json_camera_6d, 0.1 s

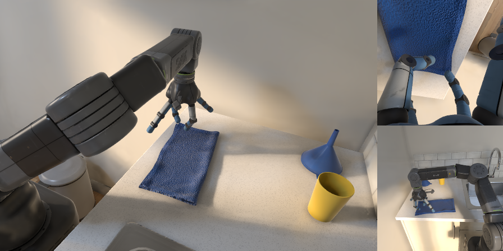R -20 -9 799, -5 82 57, -57 -49 66, 32, tips 0 -24 147, 114 0 129, 0 24 146, -114 0 129. Camera 1414, 5 -82 -57
{"arm": {"position": [-0.020, -0.009, 0.799], "rotation": [-0.820, 0.292, -0.492, -0.571, -0.491, 0.658], "gripper": 0.032, "thumb": [0.000, -0.024, 0.147], "index": [0.114, 0.000, 0.129], "middle": [0.000, 0.024, 0.146], "ring": [-0.114, 0.000, 0.129]}}

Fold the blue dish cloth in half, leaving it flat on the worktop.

{"arm": {"position": [-0.031, 0.011, 0.751], "rotation": [-0.704, 0.373, -0.605, -0.708, -0.432, 0.558], "gripper": 0.033, "thumb": [0.000, -0.025, 0.147], "index": [0.114, 0.000, 0.130], "middle": [0.000, 0.024, 0.146], "ring": [-0.115, 0.000, 0.129]}}
